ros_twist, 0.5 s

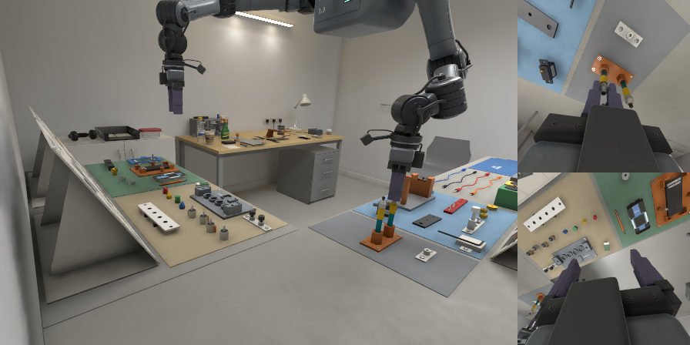R 577 -161 286, 0 0 -100, 0 -100 0, 94. L 121 369 122, 0 0 -100, 82 58 0, 16. Base. Camera 719 844 360, -40 -87 -28, -91 40 4

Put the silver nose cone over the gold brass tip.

right_twist: {linear: {x: 0.000, y: 0.000, z: 0.000}, angular: {x: 0.00, y: 0.00, z: 0.00}}
right_gripper: {position: 0.094}
left_twist: {linear: {x: 0.000, y: -0.001, z: -0.011}, angular: {x: 0.01, y: -0.01, z: 0.00}}
left_gripper: {position: 0.000}
cmd_vel: {linear: {x: 0.000, y: 0.000}, angular: {z: 0.000}}
